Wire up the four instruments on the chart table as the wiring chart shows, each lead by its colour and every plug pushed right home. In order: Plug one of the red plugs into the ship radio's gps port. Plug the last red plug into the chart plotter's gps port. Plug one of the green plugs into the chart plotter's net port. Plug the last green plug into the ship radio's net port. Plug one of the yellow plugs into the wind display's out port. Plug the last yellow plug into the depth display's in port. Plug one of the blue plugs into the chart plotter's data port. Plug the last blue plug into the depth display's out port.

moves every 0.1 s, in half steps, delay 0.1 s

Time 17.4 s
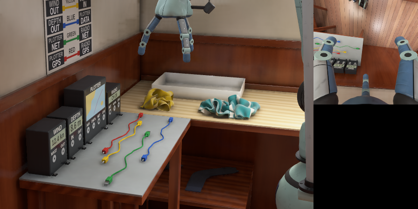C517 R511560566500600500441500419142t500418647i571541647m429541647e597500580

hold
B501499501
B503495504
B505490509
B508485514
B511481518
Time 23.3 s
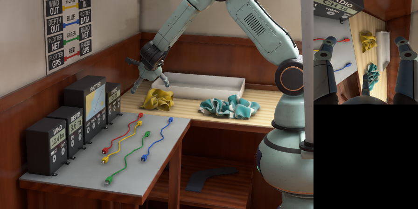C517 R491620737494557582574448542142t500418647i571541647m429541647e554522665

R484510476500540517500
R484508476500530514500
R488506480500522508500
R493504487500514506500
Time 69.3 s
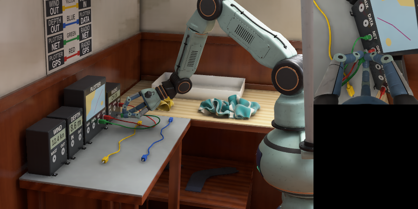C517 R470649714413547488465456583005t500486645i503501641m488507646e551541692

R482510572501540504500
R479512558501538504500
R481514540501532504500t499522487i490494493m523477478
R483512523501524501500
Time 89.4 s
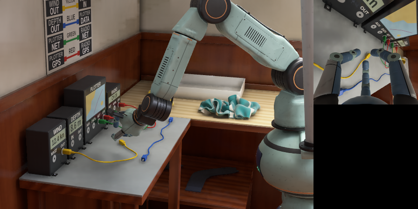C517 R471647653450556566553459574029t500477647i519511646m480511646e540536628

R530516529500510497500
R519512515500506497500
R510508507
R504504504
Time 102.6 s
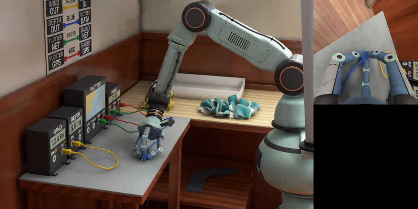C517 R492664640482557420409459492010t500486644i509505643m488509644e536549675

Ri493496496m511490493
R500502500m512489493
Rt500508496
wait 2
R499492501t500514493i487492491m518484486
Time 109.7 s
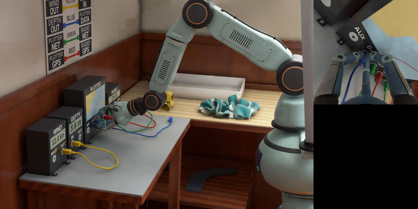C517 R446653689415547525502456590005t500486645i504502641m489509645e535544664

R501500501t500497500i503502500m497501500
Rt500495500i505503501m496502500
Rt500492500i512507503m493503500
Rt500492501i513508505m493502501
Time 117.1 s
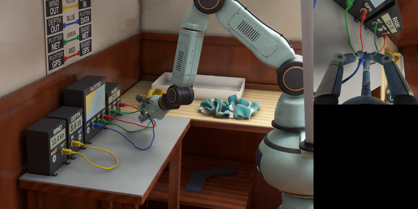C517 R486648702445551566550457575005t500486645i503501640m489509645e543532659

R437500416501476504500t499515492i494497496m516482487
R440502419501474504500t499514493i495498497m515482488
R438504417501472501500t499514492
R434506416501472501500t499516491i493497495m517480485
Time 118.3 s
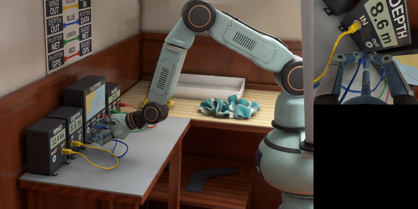C517 R446654656414545525502455589004t500486644i503501640m489508645e533545644

R489502503t499518490i495498497m518478483
R494502503500498500500t499514492i500501500m513481487
Rt499514492
Rt499514492i500501501m513480487
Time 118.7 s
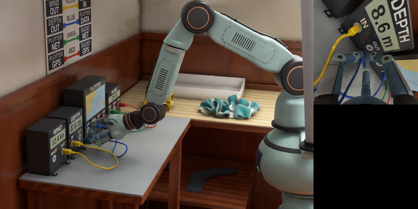C517 R444654656413545522499455589005t500486644i503501640m489508645e532546645

Rt499515492i500500501
hold
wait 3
R497496500t499515492m514480487
R494494500499500501500t499515492
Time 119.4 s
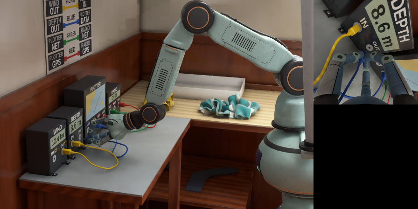C517 R444654656413545522499455589005t500486644i504502641m489508645e532546645

R493492501t499515492
R494492500t499515492
R494494500t499515492i500499500
R493498499t499515491
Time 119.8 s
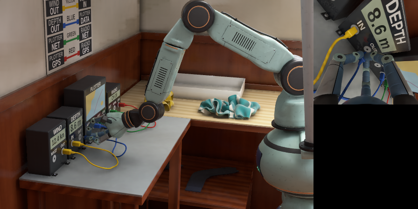C517 R442652656413544522500455590005t500486645i504502641m489508645e532545646

R490500502t499515491i501500500m514481487
R486502503t499515491
R486502506t498515492
R487500504t498515492
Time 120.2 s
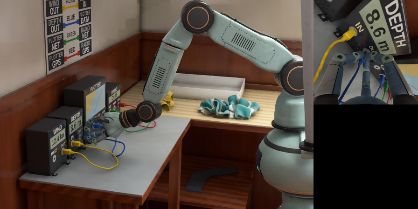C517 R440653657413544522500455590006t500486644i505502641m489508645e532546646

R484498504t498516491i498499499m515480486
R482498504t498518489i496497497m518479483
R480500506t498520488i493496496m520477481
R477498506t498519488i493496495m521477480
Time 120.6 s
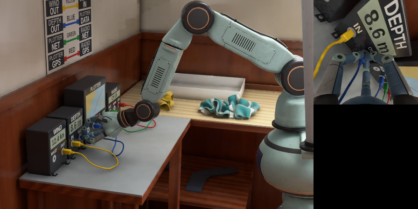C517 R439652657413545522499456590005t500486644i504501641m489508645e532547646

R477498506t498518489m519478482
R484498504t498518489
R489498503t500518491i486493489m524485482
R496498501
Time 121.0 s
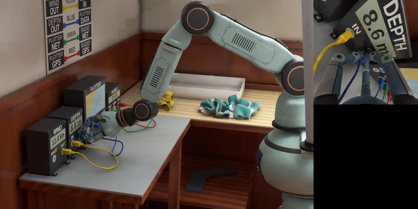C517 R438652657413545522499456590004t500486644i503501640m488507644e531547646

R500500500
R504500501
R504500501
hold
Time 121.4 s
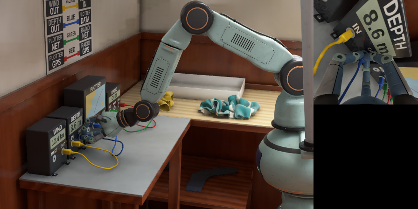C517 R438652657413544522500456590004t500486644i503501640m489509645e531547646

hold
Rt500509495i493496495m512491492
R501500499t500499500i499500500m500499500
Rt500498500i502501500m498501500
Rt500496500i504502500m496502500
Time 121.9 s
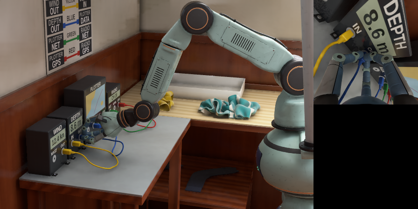C517 R438652657413544522500456590006t500485645i503501640m489510645e531547646

Rt500492500i512507502m493503500
Rt500490501i514509505m491503501
Rt500494501i513508505m493502501
Rt500498501i509506504
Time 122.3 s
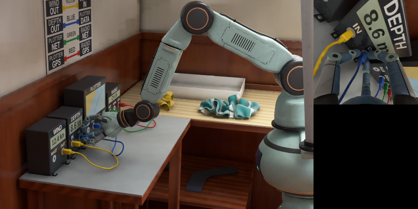C517 R438652657413544522500455590026t500476645i514508643m481512646e532547646

R500498500t500500501m498500501
Ri504503502
R503490500i505503502
R510476496
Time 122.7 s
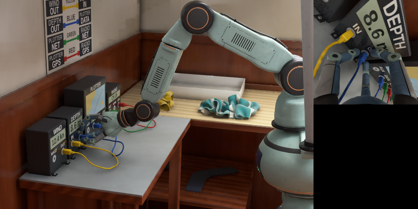C517 R439652657413544522500455590032t500475646i519511645m478513647e532547646

R518456487t500502499i499500500m503498498
R527438478t500509497i489494496m511493495
R532424467t500516493i479488489m520488489
R531416452t500501500i497498499m502499500
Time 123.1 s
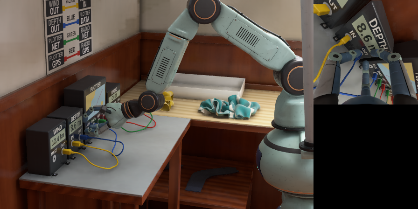C517 R443641654413544522500455590022t500480645i516509644m484509644e537538645

R526422445t500494503i508504504m493504504
R521436447
R514450457
R508466469
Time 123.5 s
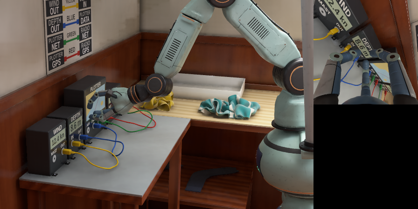C517 R449626643413544522500455590026t500478646i518510646m482510646e548525639

R507480482
hold
R499498499
hold
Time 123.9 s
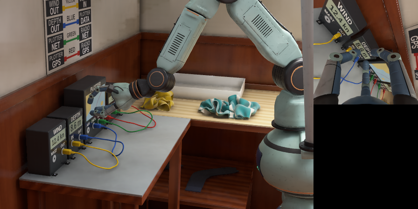C517 R450622639413544522500455590029t500477646i520511647m481511646e551522638

hold
hold
hold
hold
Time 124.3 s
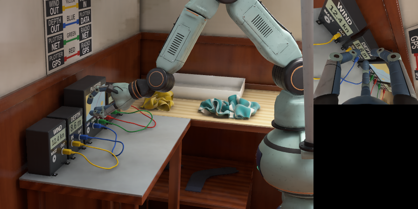C517 R449622639413544522500455590029t500477646i520511647m481511646e551522638

hold
hold
hold
hold
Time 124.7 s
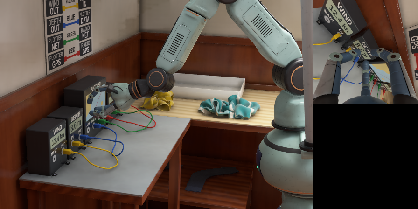C517 R449622639413544522500455590029t500477646i520511647m481511646e551522638

done
